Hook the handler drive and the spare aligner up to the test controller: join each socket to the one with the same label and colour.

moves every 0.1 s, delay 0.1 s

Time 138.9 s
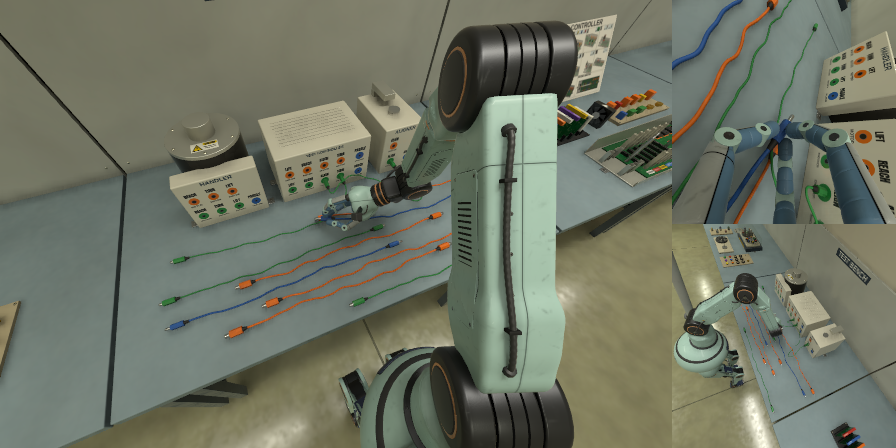C555 R495649361418557502473459587011t500485646i510506645m488508646e543536322 E478555

R519499511500515500500
R519500511500515500500
R518500511500515500500
R517500512500515500500
R517500511500515500500
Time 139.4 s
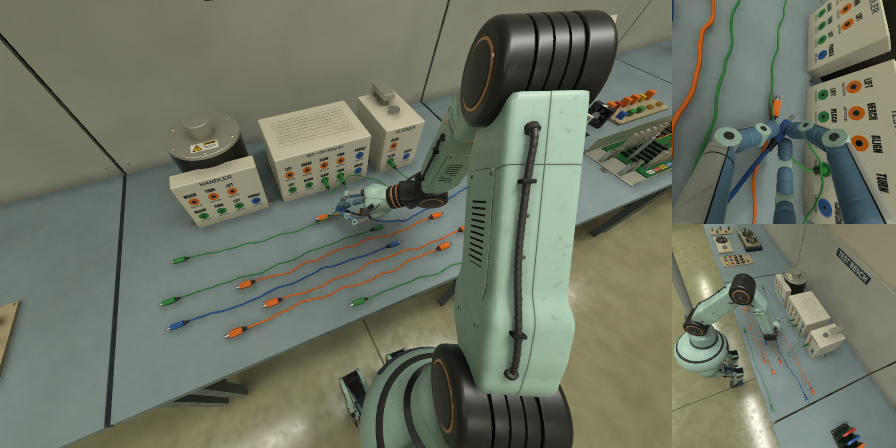C555 R506649368422557525499459591011t500485646i510506645m488508646e548533320 E478555

R517500512500515499500
R517500512500515499500
R516500512500515500500
R516500513500515500500
R516500514500515500500
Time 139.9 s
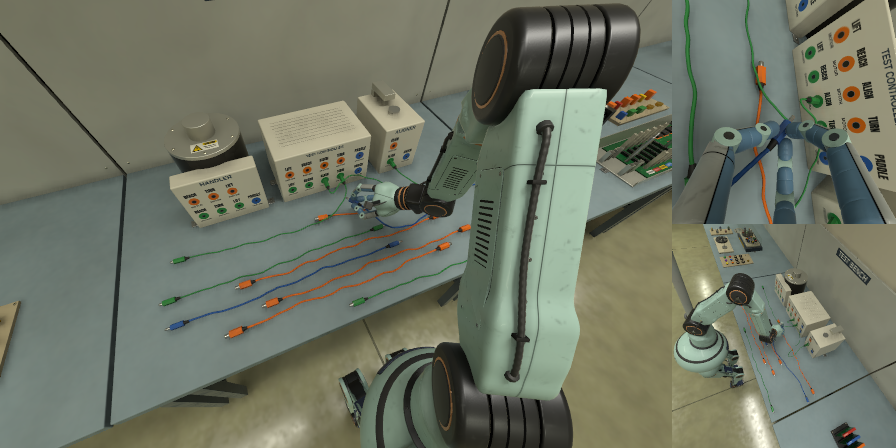C555 R515649375432557545524459588011t500485646i510506645m488508646e550531318 E478555

R515500514500515500500
R512499513500515500500
R509499514501515499500
R507500517501516499500
R504502520500515500500
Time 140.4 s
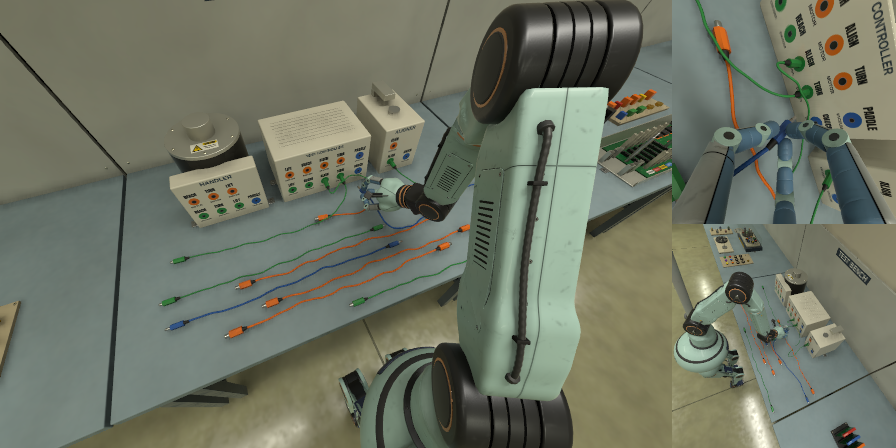C555 R523649384448557563548459577011t500485646i510505645m488508646e549530317 E478555

R501505525500515500500
R497506531500515500500
R496506527500512500500
R496504520501508500500
R498501511501504499500t500503499m502496499
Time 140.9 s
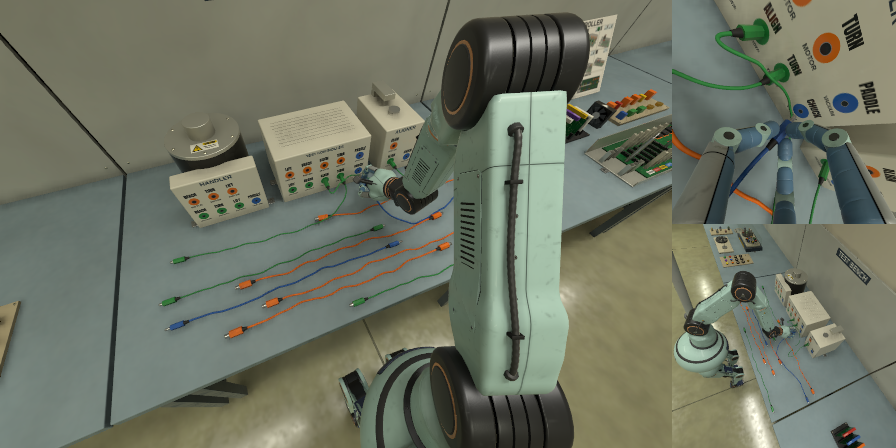C555 R523651398464557574566459563011t500485646i510505645m488508646e543534320 E478555

Rt500502499m502497499
hold
hold
hold
R499501502499502500500
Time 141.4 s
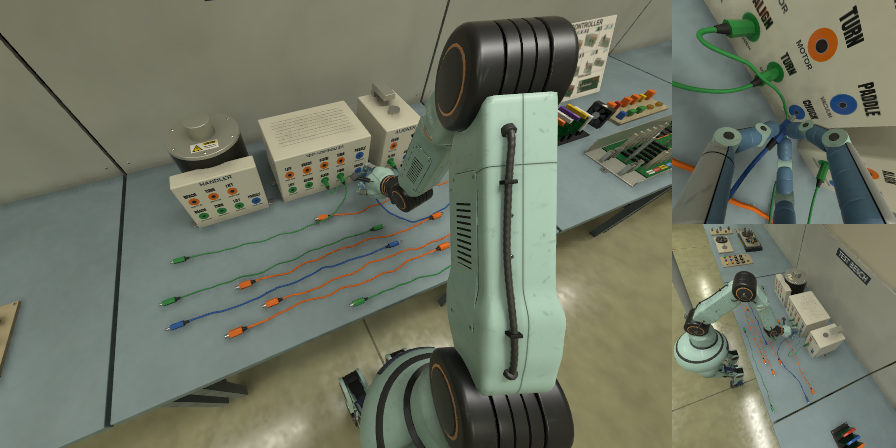C555 R523651400466557575567458562011t500485646i510505645m488508646e542535321 E478555

R498502504498503500500
R498502505497503499500
R499502505497504499500
R498502505498504499500
R498501505498503500500
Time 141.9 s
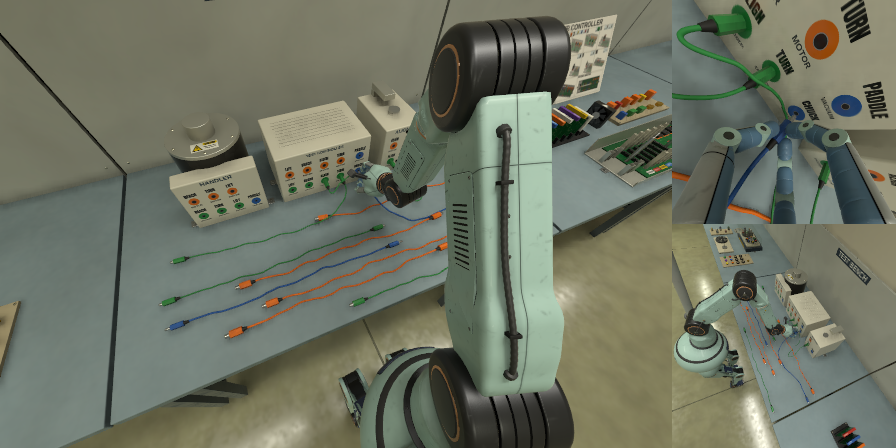C555 R522653402472561574570460559011t500485646i510505645m488508646e539535321 E478555

R499500503498502500500
hold
R500500500
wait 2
R500500501
R500501502
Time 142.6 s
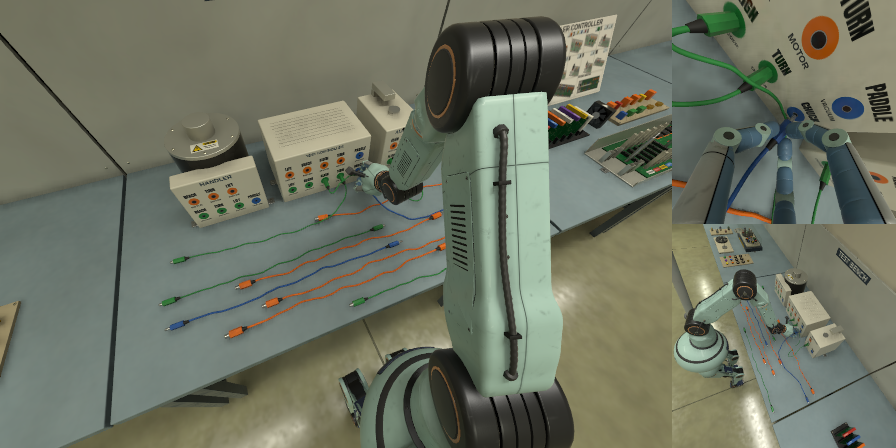C555 R522653403473562574571461558011t500485646i510505645m488508646e539535321 E478555

hold
R500500501
R500500501
R500500501
hold
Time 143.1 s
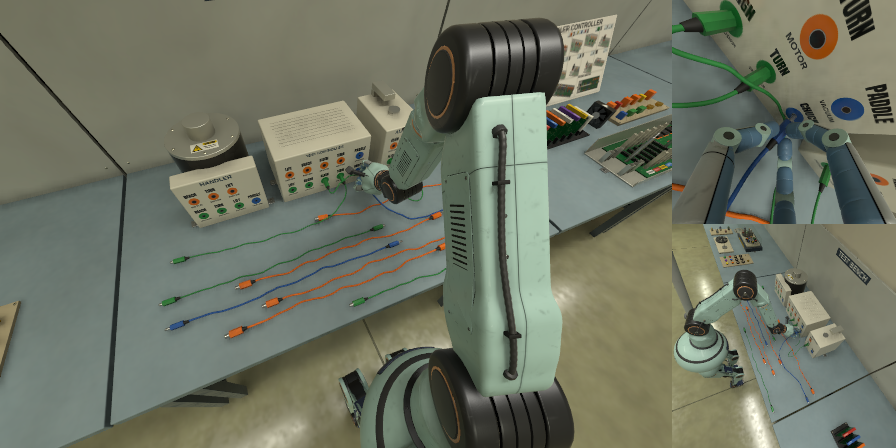C555 R522653404473562574571461558011t500485646i510505645m488508646e539535321 E478555

R500501501
hold
hold
hold
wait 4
R499499501
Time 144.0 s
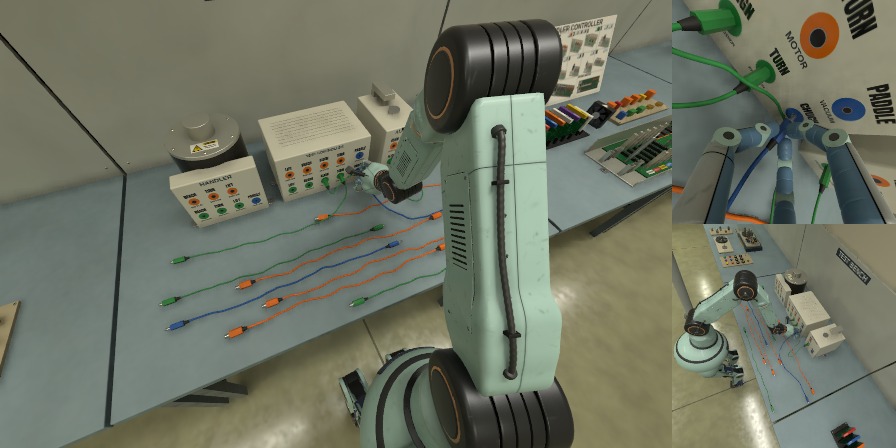C555 R522653404473562574571461558011t500485646i510505645m488508646e539535321 E478555

hold
R499499501
R499499501
R499499501
R499499501
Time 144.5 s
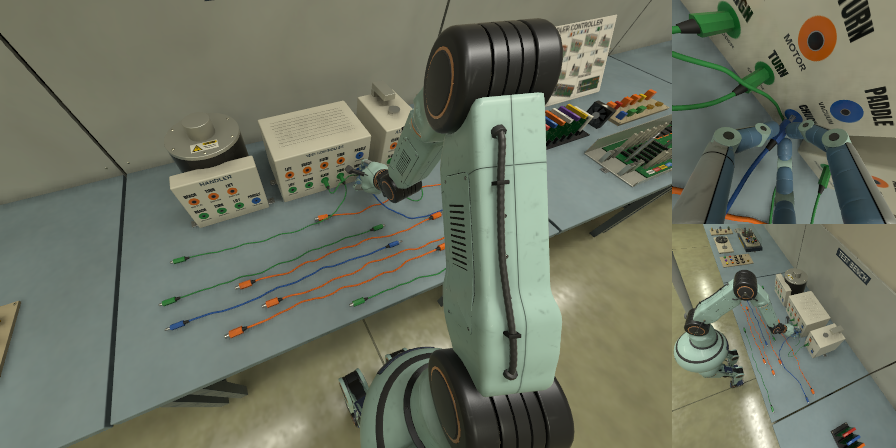C555 R521653404473562574571461558011t500485646i510505645m488508646e539535321 E478555

R499499502
R499499502
hold
hold
Rm504498498
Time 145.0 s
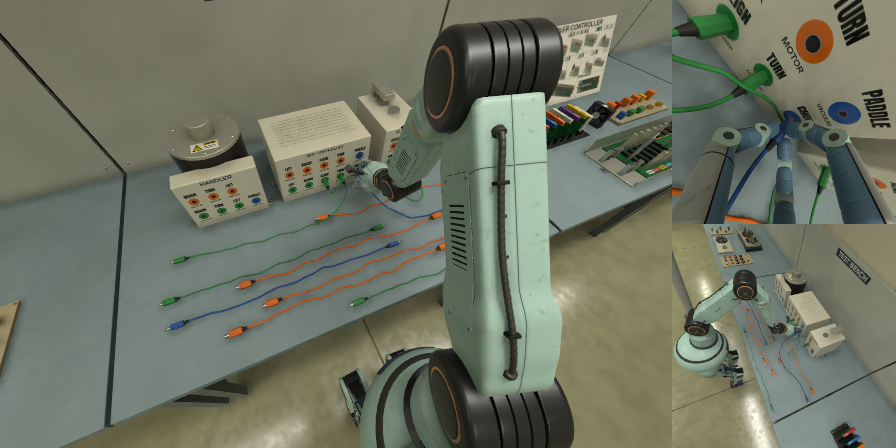C555 R521652405473562574571461558011t500485646i510505645m488508646e538535321 E478555

Ri499500500
Rt500503499i498499499m505497497
hold
Rm504497498
hold
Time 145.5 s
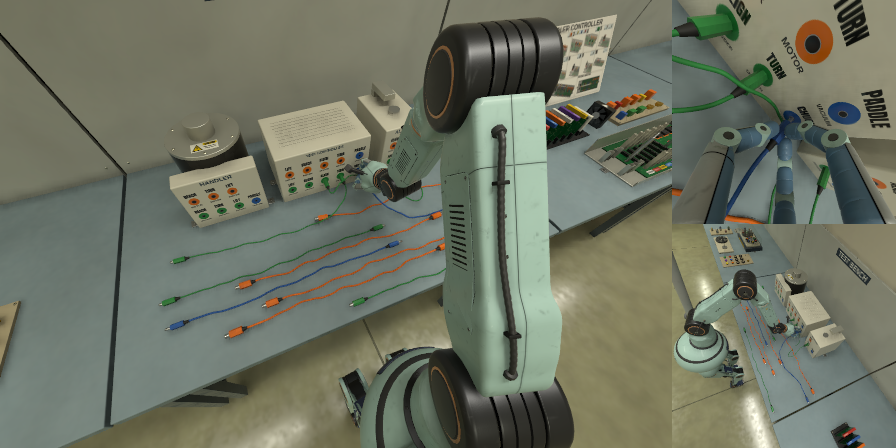C555 R521652405473562574571461558010t500485646i508505644m489508645e538535321 E478555

Rt500505498i499499499m505496497
R499499501t500509497i494497497m510493495
Rt500511495i491495495m512492493
hold
R500500502t500510495m512490492
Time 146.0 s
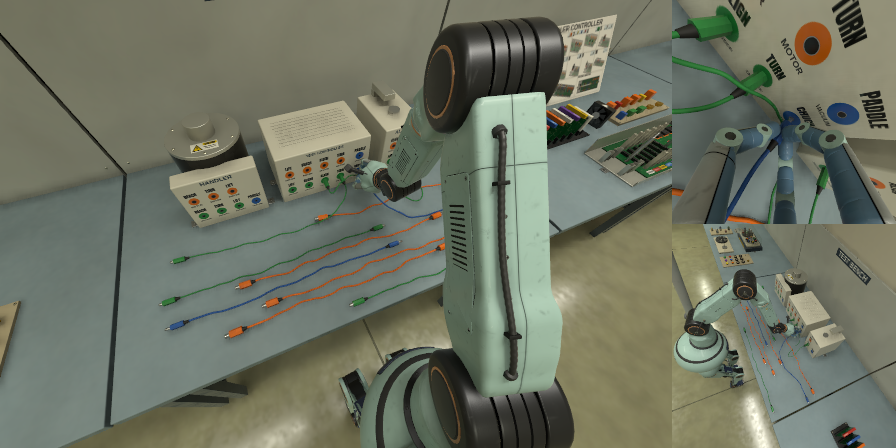C555 R521652405473562574571461558005t500487646i505503642m490508645e538535321 E478555

Ri495497497
R499500503
hold
R498500503
R499501504
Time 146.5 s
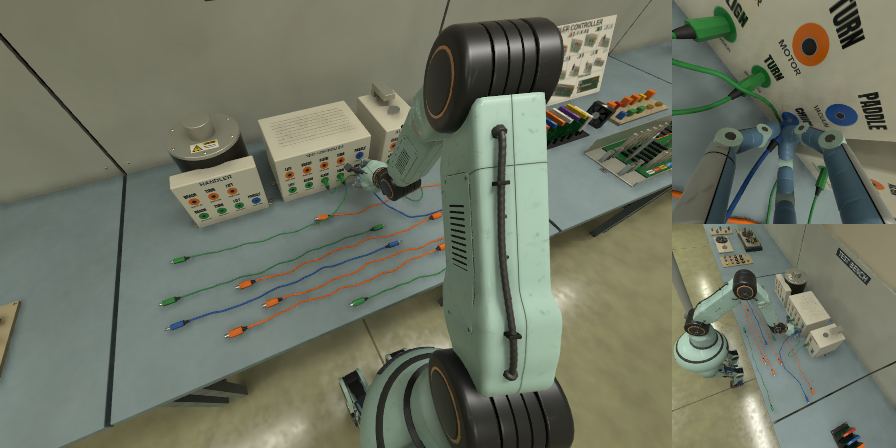C555 R521652405473562574571461558005t500487646i504503642m490508645e538535321 E478555

R499501504
R499500504
R498500504
R498500504m511489493
R498501505
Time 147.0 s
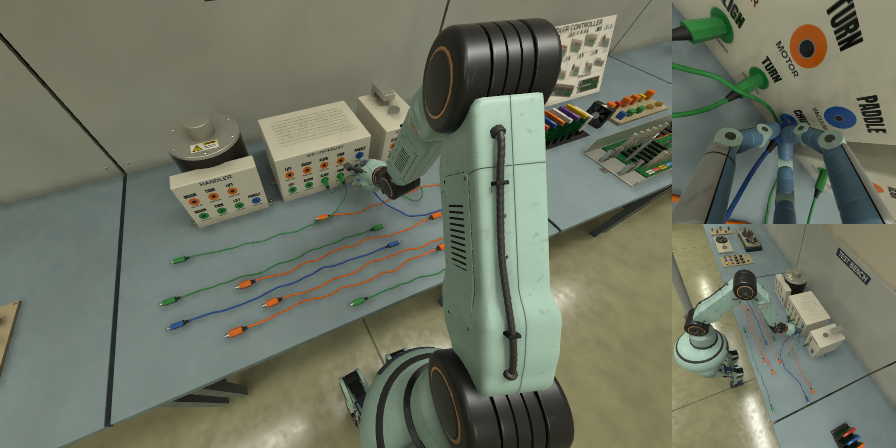C555 R520652406473562574571461559004t500487646i504502641m490508645e538535321 E478555

R498501506
Rt500510495i498499499m512490492
R498500505i497498498m512492493
hold
R498501505
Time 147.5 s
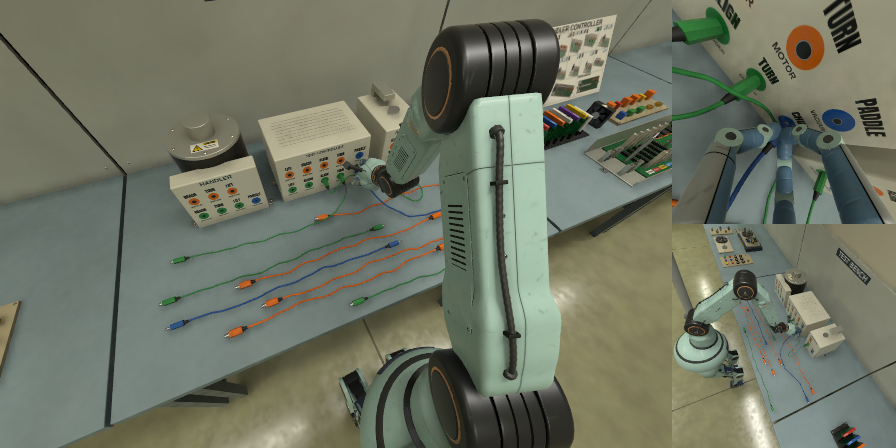C555 R520651408473562574571461559000t500489645i502501640m491507645e538535321 E478555

hold
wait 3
R499500500
R500498499t500506498i497499499m508493495
R501499497t500502499i499499499m503497498
R502500495t500499500i501500500m499501500
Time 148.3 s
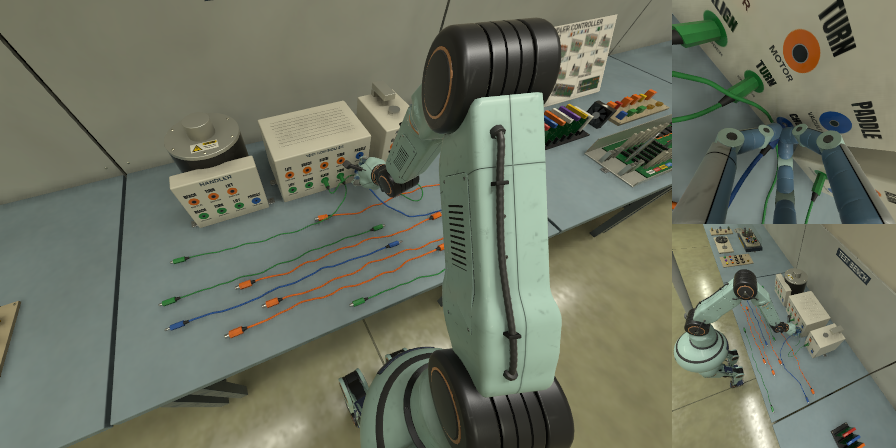C555 R520651407473562574571461558000t500489645i502501641m492507645e538535321 E478555

R503501494t500491501i511506503m492504501
R503501494t500490501i514508504m490504501
R503500494t500491501i514508504
R502501495502500500500t500495501i509506503m494502501
R501504497508499503500i505503502
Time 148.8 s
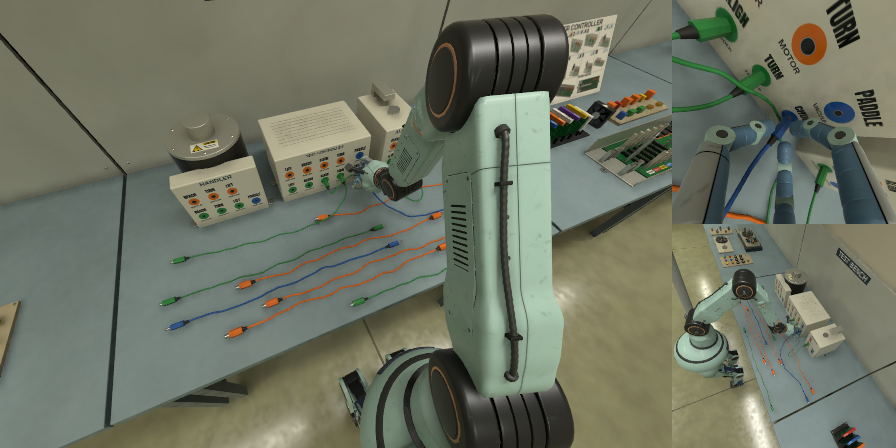C555 R521651404473562574571461558024t500479646i516509645m483511646e539534320 E478555

R500507499514498505500i503502502
R501509500517498506500
R500509501518498507500
R500508501518498507500
R500507500517498506500
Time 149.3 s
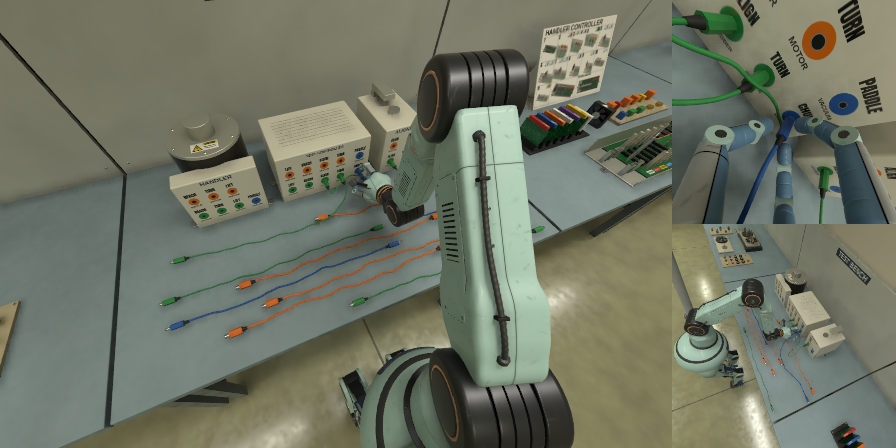C555 R521655404465534587574453548029t500477646i519511647m481511646e541548331 E478555

R500505500511499504500
hold
hold
hold
hold
R500499501t500505500i495497500m503498500
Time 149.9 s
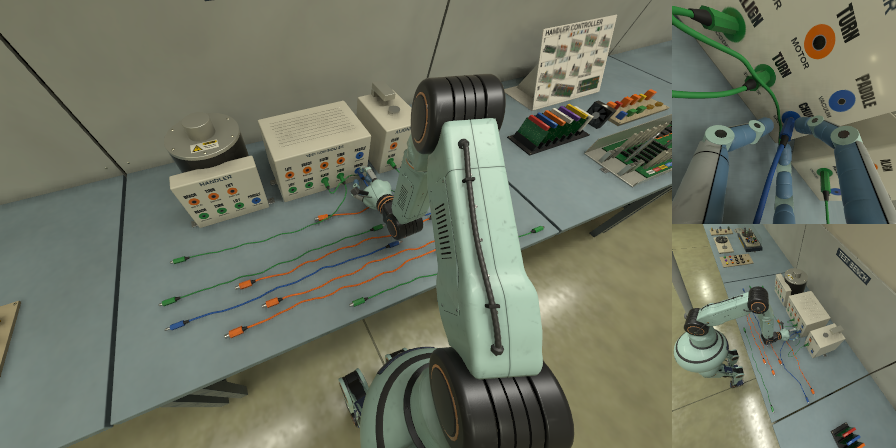C555 R521655404463524590576451544029t500477646i520511647m481511646e541555335 E478555

R499498501
Rt500505500i495497500m504498500
R500499500t500505500i495497500m504498500
Rt500505500i495497500m504498500
Rt500505500i495497500m504498500
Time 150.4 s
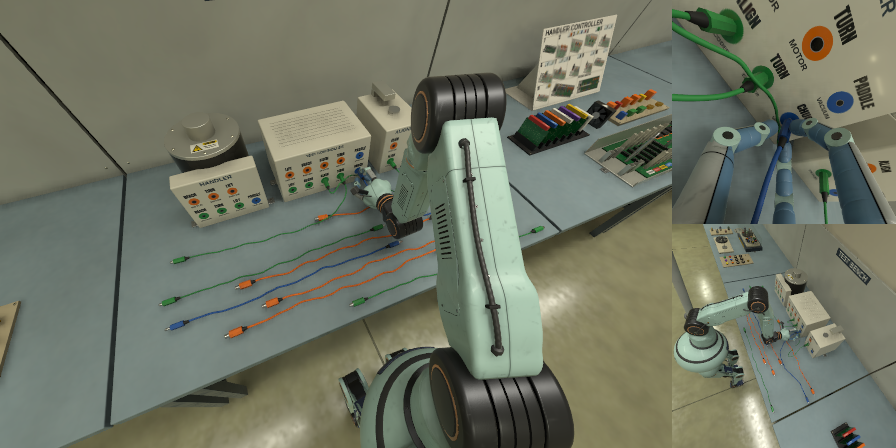C555 R521655405463524590576451544017t500484647i514508647m485509646e541554334 E478555

Rt500505500i499499499m504497500
Rt500500499m504497500
Rt500499500m504497500
Rt500504498i493496497m503498498
Rt500506498i492496497m503498497
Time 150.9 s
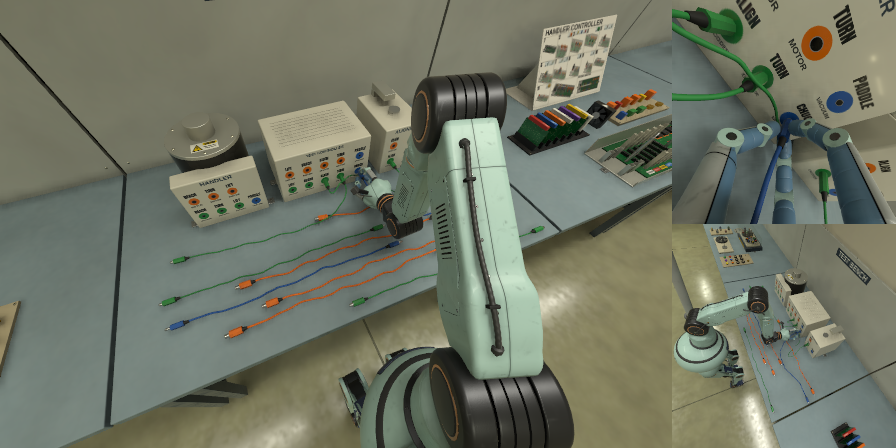C555 R521655405463524590576451544012t500486647i513507647m489507647e541554334 E478555

hold
Rm504498497
hold
Rt500505498i492495497m506497497
R500500501t500510496i487492493m512493494
Rt500515492i481488488m518490489
R499499502i480488487
R499500503t500513493i482489489m516491490
